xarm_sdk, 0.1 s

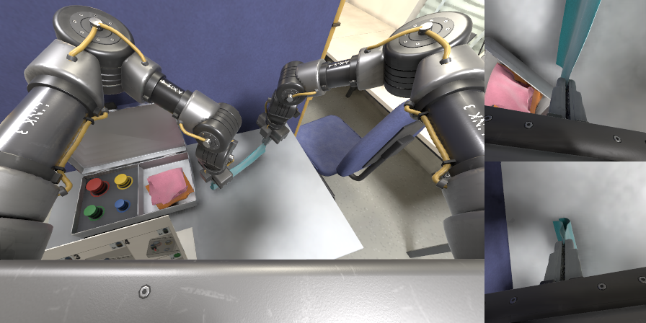R 591 -94 116, 15 13 -98, -73 -65 -20, 3. L 421 93 115, 15 14 -98, -73 -66 -20, 3. Base. Head 0 56. Camera 121 0 673, 56 0 -83, 0 -100 0
right.set_servo_cartesian([590.9, -93.7, 115.6, -168.7, -0.1, -48.3])
right.set_gripper_position(20)
left.set_servo_cartesian([421.4, 93.2, 115.2, -168.3, 0.1, -47.9])
left.set_gripper_position(20)
base.move(0.0, 0.0, 0.0)
head.move(-0.1, 56.2)

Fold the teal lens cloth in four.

right.set_servo_cartesian([575.7, -107.3, 100.8, -167.4, 0.0, -48.2])
right.set_gripper_position(0)
left.set_servo_cartesian([407.4, 79.3, 100.4, -166.9, 0.2, -48.0])
left.set_gripper_position(0)
